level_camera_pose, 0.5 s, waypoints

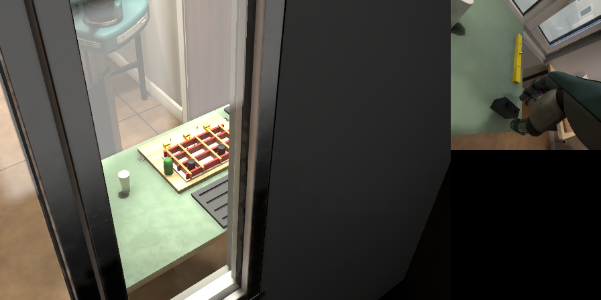R -536 1196 1268, -29 96 -3, 8 0 -100, 38, tips 15 20 124, 24 73 125, 6 73 125. Base. Camera 1257, 1 66 75, 100 -1 0
R366799567471596497508500400038t500500500i500500500m500500500 B500500500

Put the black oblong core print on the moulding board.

R366809564471596497508500400038
